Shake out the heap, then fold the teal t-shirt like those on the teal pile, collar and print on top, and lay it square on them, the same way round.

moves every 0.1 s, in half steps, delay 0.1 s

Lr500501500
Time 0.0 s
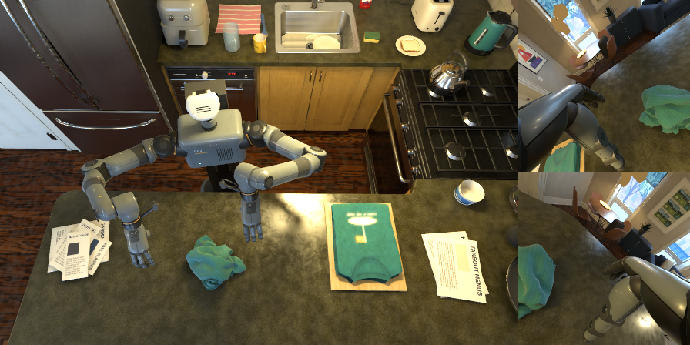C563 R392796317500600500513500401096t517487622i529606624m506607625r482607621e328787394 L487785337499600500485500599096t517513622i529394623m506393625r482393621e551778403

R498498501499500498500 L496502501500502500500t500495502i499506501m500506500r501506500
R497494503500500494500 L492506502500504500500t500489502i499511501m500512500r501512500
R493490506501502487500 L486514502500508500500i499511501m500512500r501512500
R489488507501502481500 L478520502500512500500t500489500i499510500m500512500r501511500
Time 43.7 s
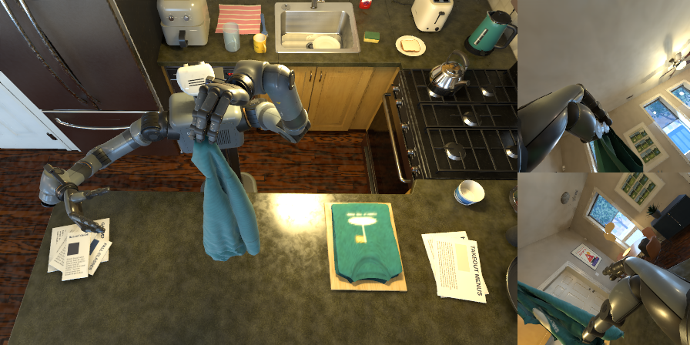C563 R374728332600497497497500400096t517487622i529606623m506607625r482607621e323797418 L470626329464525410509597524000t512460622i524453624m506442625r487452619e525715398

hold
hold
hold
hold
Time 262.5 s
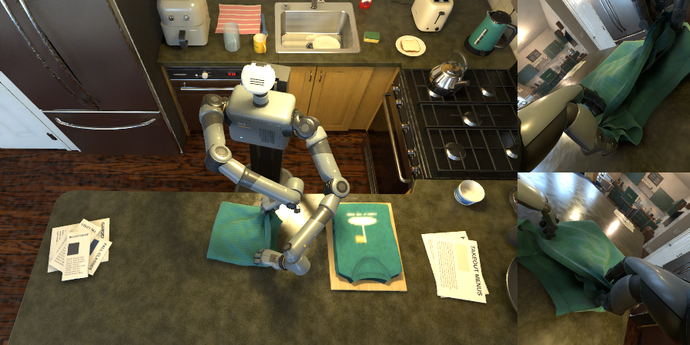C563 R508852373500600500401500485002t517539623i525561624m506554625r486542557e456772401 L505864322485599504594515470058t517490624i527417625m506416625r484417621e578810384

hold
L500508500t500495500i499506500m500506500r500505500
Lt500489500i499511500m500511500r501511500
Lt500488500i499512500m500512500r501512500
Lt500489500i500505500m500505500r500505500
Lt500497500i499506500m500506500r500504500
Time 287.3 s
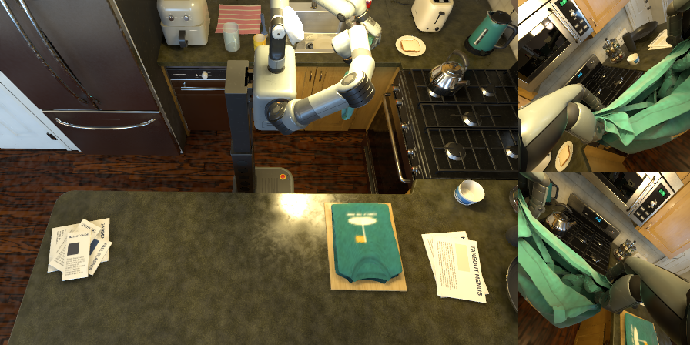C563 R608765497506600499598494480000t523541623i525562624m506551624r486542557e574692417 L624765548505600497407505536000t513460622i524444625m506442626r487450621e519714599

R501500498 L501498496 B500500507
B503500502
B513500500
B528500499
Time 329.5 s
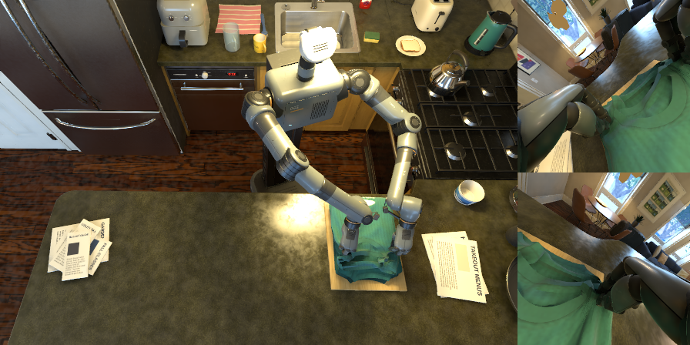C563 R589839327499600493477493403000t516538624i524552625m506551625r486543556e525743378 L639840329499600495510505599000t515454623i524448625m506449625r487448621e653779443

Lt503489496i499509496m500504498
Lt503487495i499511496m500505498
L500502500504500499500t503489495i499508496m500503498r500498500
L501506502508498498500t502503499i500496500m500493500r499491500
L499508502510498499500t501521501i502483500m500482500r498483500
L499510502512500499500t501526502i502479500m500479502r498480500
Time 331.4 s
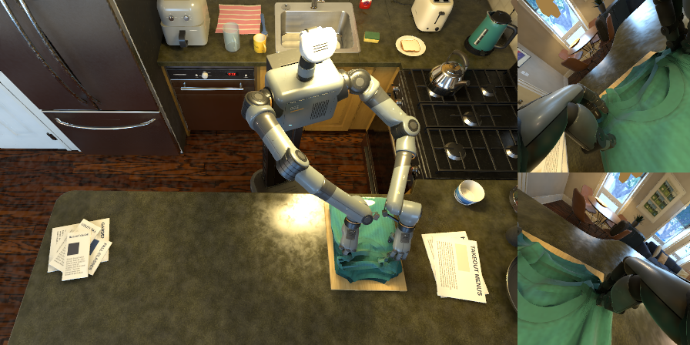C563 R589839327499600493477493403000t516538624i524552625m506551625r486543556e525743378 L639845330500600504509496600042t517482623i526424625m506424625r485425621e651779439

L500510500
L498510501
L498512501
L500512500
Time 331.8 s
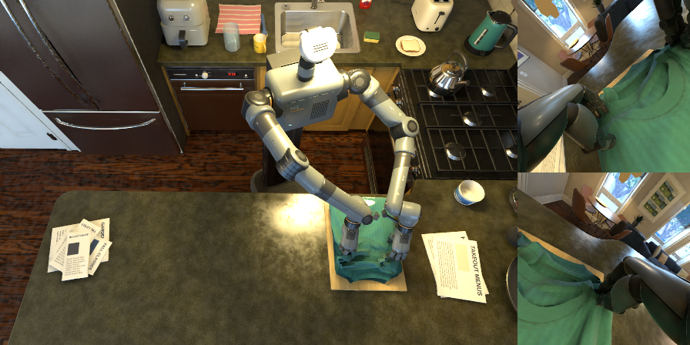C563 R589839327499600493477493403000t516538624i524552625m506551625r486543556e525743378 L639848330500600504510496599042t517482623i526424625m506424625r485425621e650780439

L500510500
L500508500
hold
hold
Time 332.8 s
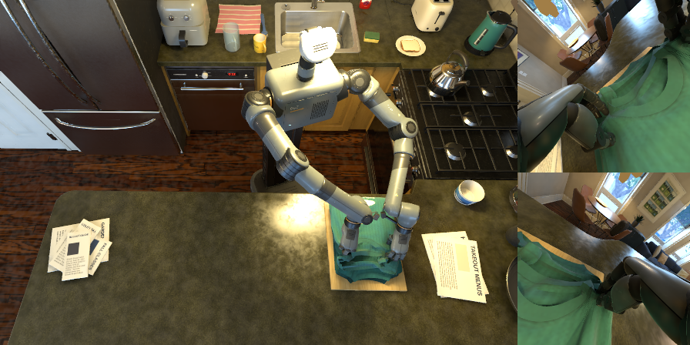C563 R589839327499600493477493403000t516538624i524552625m506551625r486543556e525743378 L639850330500600504510496599033t516479624i526430625m506429625r485430621e649781439

L500500500i499506500m500505500r501506500
Lt500495500m500505500r501506500
Lt501495500i500505500m500505500r501506500
Lt501494500i499506500m500505500r501506499
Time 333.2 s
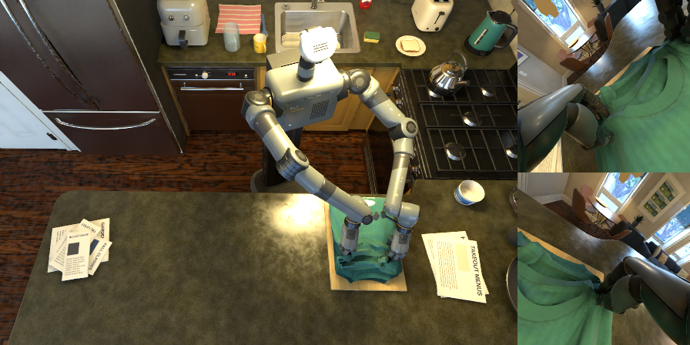C563 R589839327499600493477493403000t516538624i524552625m506551625r486543556e525743378 L639850330500600504510496599024t516475624i525436625m506434625r486437621e649781439

Lt501494500i499507500m500505500r501506499
Lt500494500i499507500m500506500r501506500
Lt500493499i499508499m500506499
Lt500493499i499508499m500506499r500505500
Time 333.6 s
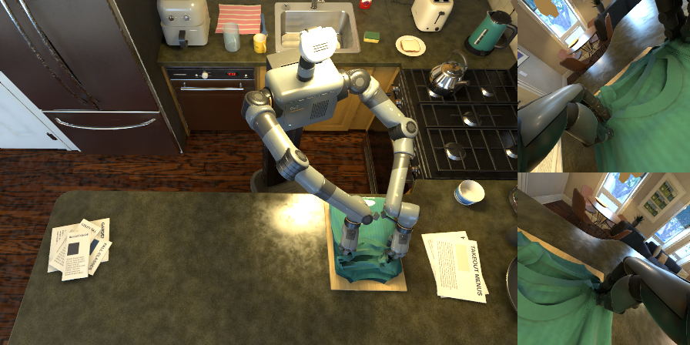C563 R589839327499600493477493403000t516538624i524552625m506551625r486543556e525743378 L639850330500600504510496599012t517470624i524442626m506441625r487444621e649781439

Lt500493500i499508499m500506500r501506500
Li499508498m500505500r501506500
Li500504499m500506500
Lt500497499m500507499
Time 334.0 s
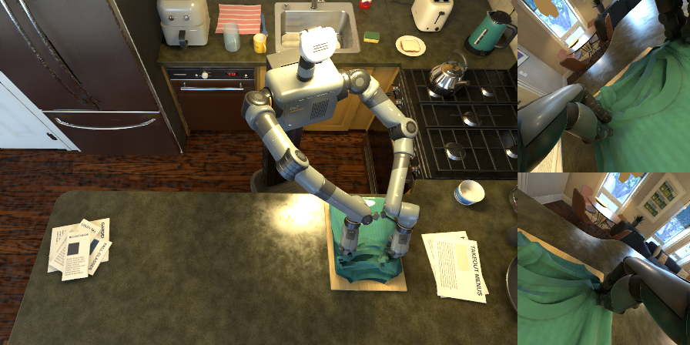C563 R589839327499600493477493403000t516538624i524552625m506551625r486543556e525743378 L639850330500600504510496599004t516467625i524447626m506446625r487451622e649781439

Lt501493498i500503499m500502499
Lt501489497i499506498m500502498
Lt502484496i499509497m500503498
Lt503473490i499515494m500507496
Lt505461481i498523489m500511494
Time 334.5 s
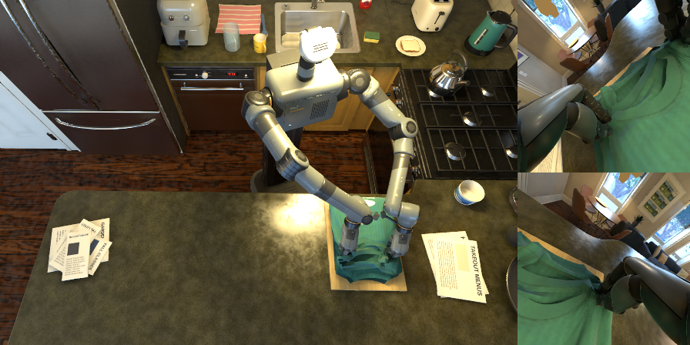C563 R589839327499600493477493403000t516538624i524552625m506551625r486543556e525743378 L639850330500600504510496599001t516465624i524448626m506448625r487452621e649781439

Lt507457477i498526487m500513493
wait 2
Lt507457476
Li498527486
L500500500
L502496499
L501492498
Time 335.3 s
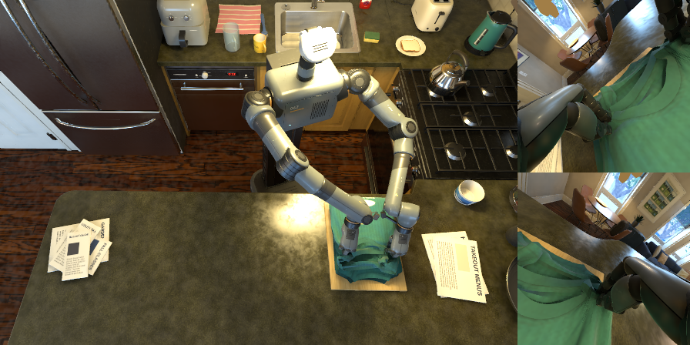C563 R589839327499600493477493403000t516538624i524552625m506551625r486543556e525743378 L639849330500600504510496599000t516464624i524448625m506448625r487451622e649781439

L501488498
L501482496498500499500
L499480496
L499480496
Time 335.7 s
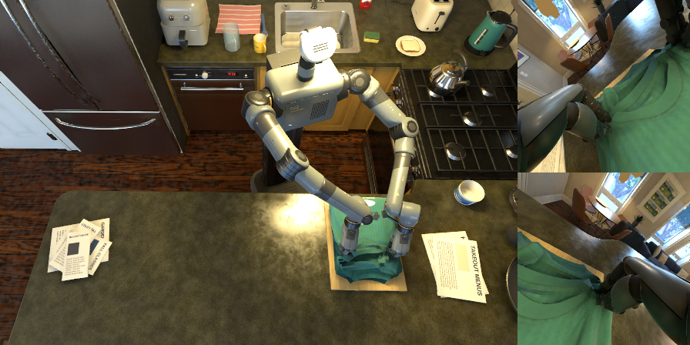C563 R589839327499600493477493403000t516538624i524552625m506551625r486543556e525743378 L639847329501600503510497599000t516463624i524449625m506448625r487452622e650780439

L499478496
L499480496
L501484496
L501486496
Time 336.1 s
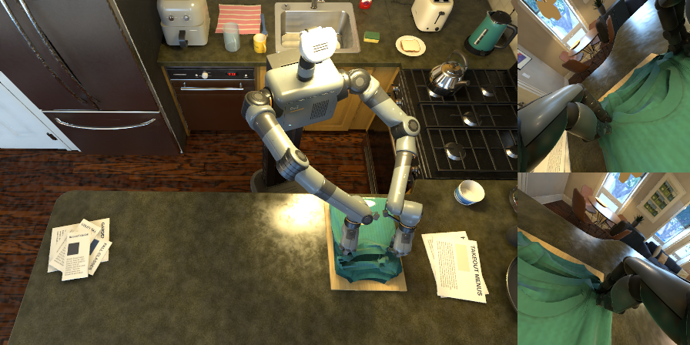C563 R589839327499600493477493403000t516538624i524552625m506551625r486543556e525743378 L639842328501600503510497599000t516462624i524448625m506448625r487452621e651778439

L501490498
L499494498
hold
hold
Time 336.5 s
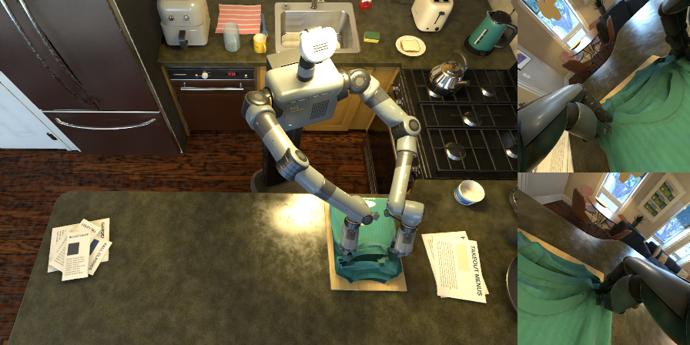C563 R589839327499600493477493403000t516538624i524552625m506551625r486543556e525743378 L639840328501600503510497599000t516462624i524448625m506448625r487452621e651777438

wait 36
R499500498 L499500498
R498500494 L501498496
R499500490502500501500 L502498491502500499500
R501500487 L501498487
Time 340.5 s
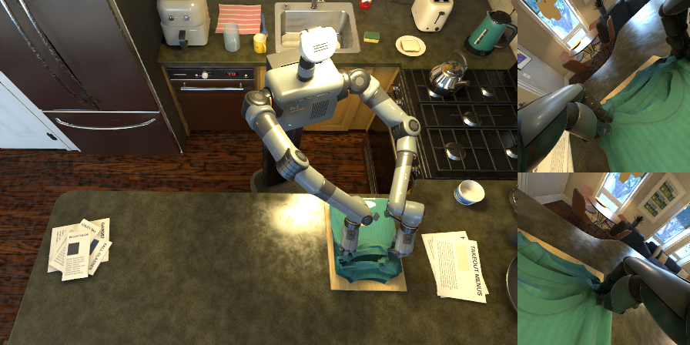C563 R589839326499600494477493403000t516538624i524552625m506551625r486543556e525743378 L639840327501600503509497599000t516462624i524448625m506448625r487452621e650777438

R500500485504500499500 L500500485
R500500484 L502498485
R501500481504500499500 L504498484502500499500
R502500483504500499500 L502498483
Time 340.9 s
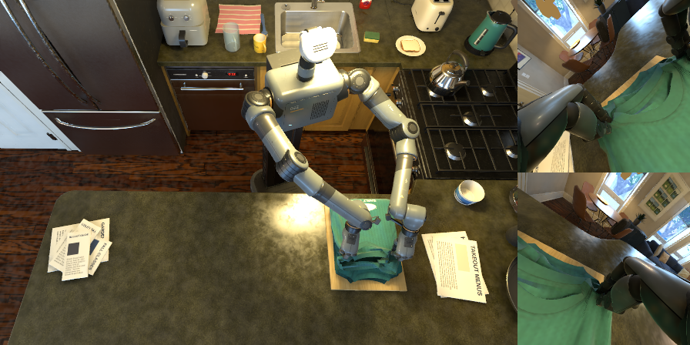C563 R589839323499600496477496403000t516538624i524552625m506551625r486543556e525745378 L640840324501600504510496599000t516462624i524448625m506448625r487452621e648777435

R502500483504500499500 L504498482
R502500483504500499500 L502498485502500499500
R500500484504500499500 L502498485
R500500484 L504498482
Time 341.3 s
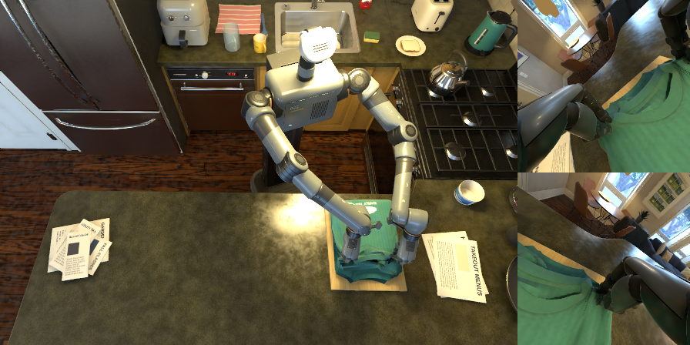C563 R589839319499600499477499403000t516538624i524552625m506551625r486543556e525747378 L640840320501600506510494599000t516462624i524448625m506448625r487452621e645776430

R502500483504500499500 L502498485
R502500483 L502498485502500499500
R500500484504500499500 L504498484
R501500487 L503500487
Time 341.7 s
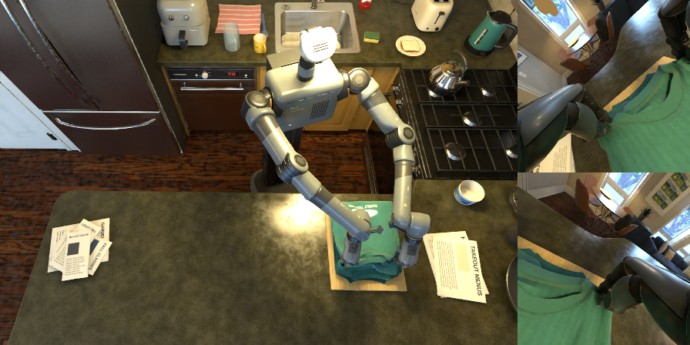C563 R589840315500600502477502403000t516538624i524552625m506551625r486543556e526750378 L641840317501600507510493599000t516462624i524448625m506448625r487452621e641775426

R501500489 L501498489
R500498494 L502498493
hold
R500498500502500499500
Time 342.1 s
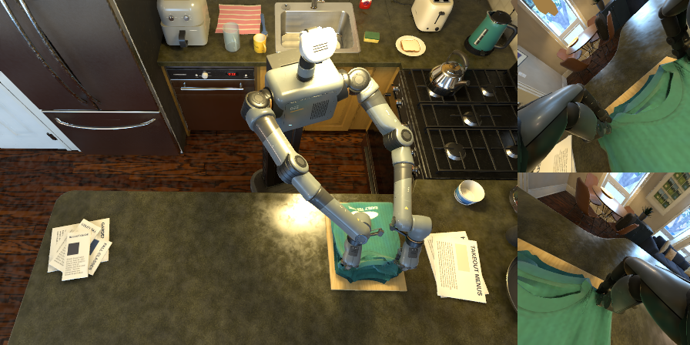C563 R589839313500600503477503403000t516538624i524552625m506551625r486543556e526752379 L641840315501600507510493599000t516462624i524448625m506448625r487452621e638774423

R500500500
hold
hold
hold
hold
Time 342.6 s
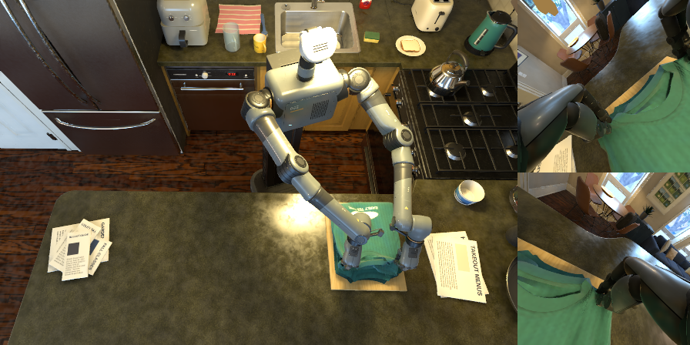C563 R589839313500600504477504403000t516538624i524552625m506551625r486543556e526752379 L641839315501600507510493599000t516462624i524448625m506448625r487452621e638774423

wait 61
R499502498 L499502498502500499500
R499504498 L501504498
R501508498502500499500 L501508496502500499500
R501512496503500497500 L501510496504500501500
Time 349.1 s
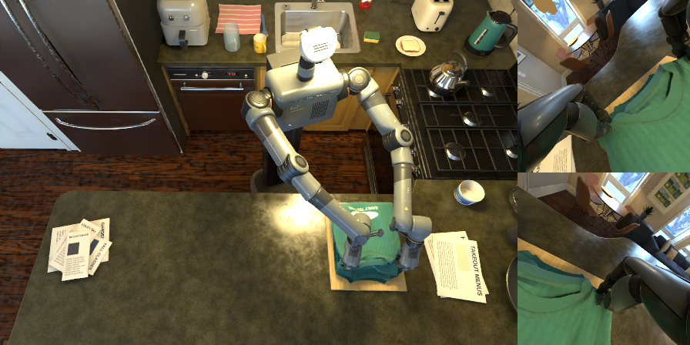C563 R589840313500600504477504403000t516538624i524552625m506551625r486543556e527753379 L641840315501600508510492599000t516462624i524448625m506448625r487452621e637774422

R500516494503500497500 L500514494
R500516494504500499500 L502514493504500499500
R501514496 L502514493
R501512496502500499500 L502512493504500499500
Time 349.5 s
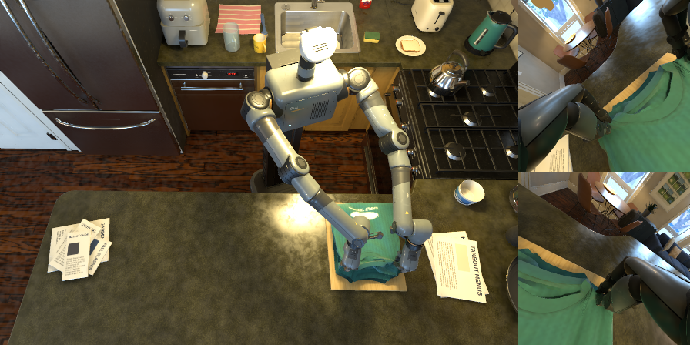C563 R590843312501600507477507403000t516538624i524552625m506551625r486543556e528757380 L642843314501599511510489599000t516462624i524448625m506448625r487452621e632773418

R501510498501500498500 L501508496
R501506498501500498500 L499504498
hold
R500502500
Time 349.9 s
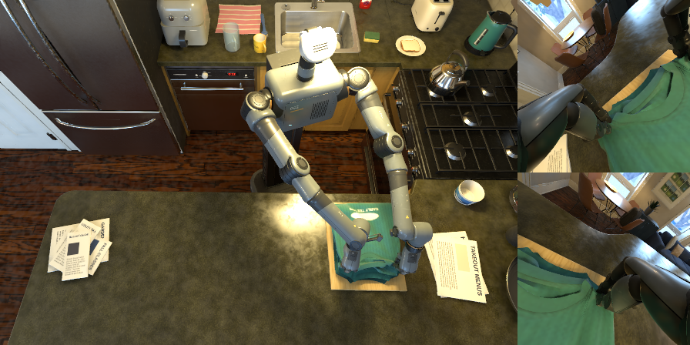C563 R590845311502600508477508403000t516538624i524552625m506551625r486543556e529759381 L642845313501599512510488599000t516462624i524449625m506448625r487452621e626772415

hold
hold
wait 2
Rt507539479i498478490m500483489r500500501 Lt506461479i498524488m500512493r500499500
Rt504522490i499492496m500495495r500499504 Lt504478490i499508496m500501497r499491501
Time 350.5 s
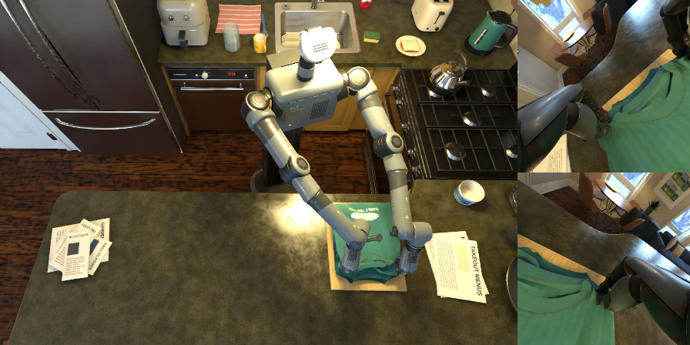C563 R590845311502600508477508403000t516538624i524552625m506551625r486543556e529760381 L642845313501599512510488599000t516462624i524448625m506448625r487452621e626772415

Rt502495498i501513500m500513499r500497507 Lt501504499i501488501m500487500r499484501
Rt501482500i502520500m500519500r500499506 Lt501518500i502484499m500483500r498482500
Rt501478501i502520499m500520501r500500506 Lt500521501i502480499m500484500r498482500
Rt500484501m500512501r500500504 Lm500489500r499489499
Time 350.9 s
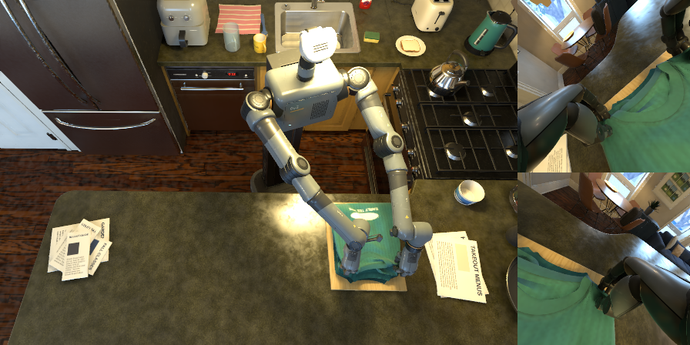C563 R590845311502600508477508403021t517529623i525567625m506566624r487541563e529760381 L642845313501599512510488599020t517471623i525436625m506434625r486435622e626772415

Rt500495500i500504499m500504500 Lt500505500i501494500m500495500
hold
Ri500499500 Lt500499500
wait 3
R499496496 L501496496
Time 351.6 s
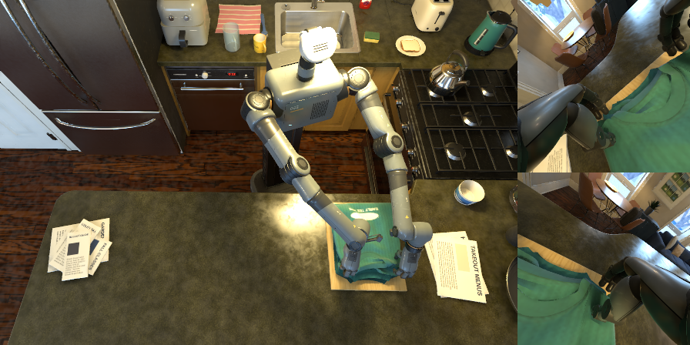C563 R590845311502600508477508403037t517520624i526573624m506574624r487540566e529760381 L642845313501599512510488599037t517480624i526427625m506426625r485427621e626772415

R498492494 L500494492
R497488490498500501500 L495492489498500501500e471476479
R497482488 L497488490e492476492
R496478493497500503500 L504480493496498499500e533488508
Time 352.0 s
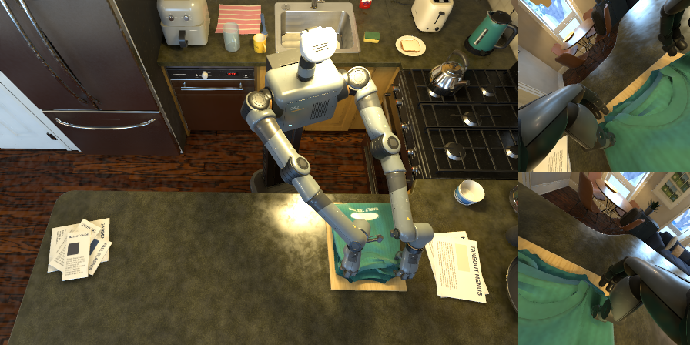C563 R590844310502600507477508403037t517520624i526573624m506574624r487540566e529759381 L642844311501599512510488599037t517480624i526427625m506426625r485427621e621769411

R498474499494500502500 L506474498494498502500e562498529
R501472502492500502500 L505472503492500502500
R499472504492500502500 L503472505492500500500
R495472505494500502500 L501470504492500500500
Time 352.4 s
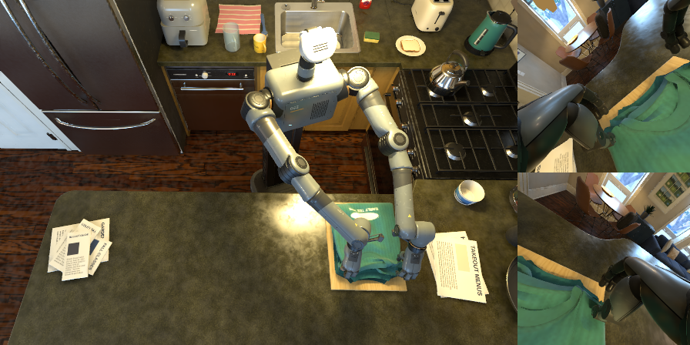C563 R589839309501600504477504403037t517520624i526573624m506574624r487540566e527755379 L643839310501600508509492599037t517480624i526427625m506426625r485427621e631767415

R493472506494500502500 L499472504494500502500
R496474507494500502500 L499474504494502502500
R498476509496500501500 L502476506494502502500
R500482508496500501500 L503480505496500501500
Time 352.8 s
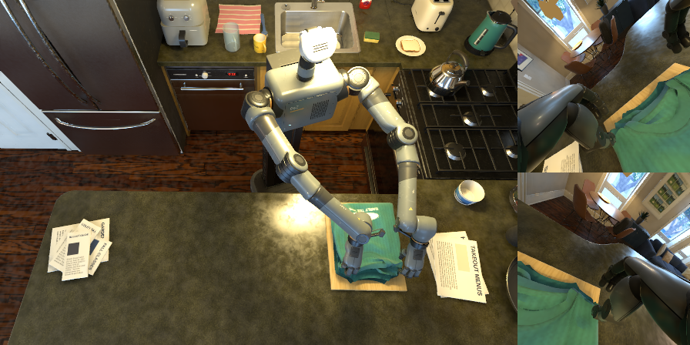C563 R588833310500600499477499403037t517520624i526573624m506574624r487540566e525747378 L643833311501600502509498600037t517480624i526427625m506426625r485427621e639765421

R500486506 L503486505
hold
R498498501
hold
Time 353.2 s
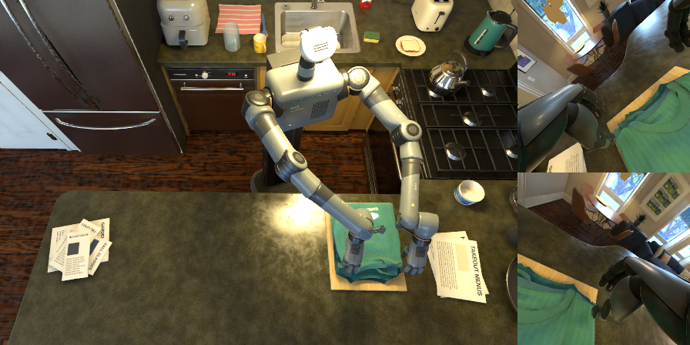C563 R588830311499600497477497403037t517520624i526573624m506574624r487540566e524744377 L644830312500600501509499600037t517480624i526427625m506426625r485427621e642764423

hold
R501496510t500503500i500498500m500497500 L503494503
R500492523501498502500t500508500i499492500m500492500 L506488507498498501500
R497488534501496502500t500512500i499489500m500488500 L511480509
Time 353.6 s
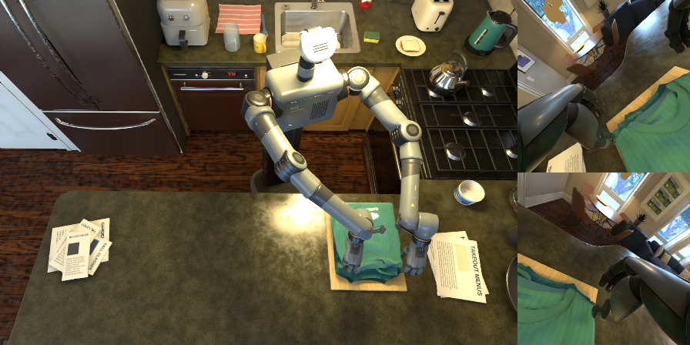C563 R588830312500600497477497403036t517520624i526573624m506573624r487540566e524744377 L643830311500600501509499600037t517480624i526427625m506426625r485427621e643764423

R494486545502494499500t500511500i499489500m500488500 L514476515500498500500
R494484553502494499500t500502499i500499499m500499499 L515470519500498500500
R493486560502494499500t501515495i499492498m500493497r500500498 L518468522500496500500
R494490564502494501500t500503500i500496500m500497500r500500501 L522466527
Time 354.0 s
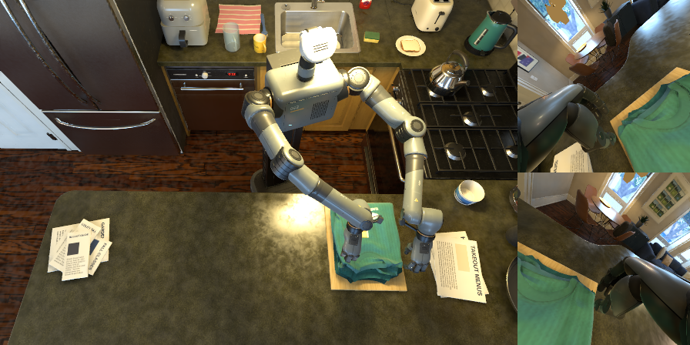C563 R588827321500600498481497402013t517532623i525562624m506561624r487540566e520736376 L646825314500600500508500600037t517480624i526427625m506426625r485427621e647762427

R496492563502494501500t500500501i500498501m500497501r500500501 L522468529501498502500e530478533
R496494561502494501500t499497502i500500501 L523468531501498502500e529476531
R496498561504494501500t501510497i500495498m500495498r500500499 L523470533500496500500
R495502559502492499500t500500501i500499500m500499500r500500499 L522470535
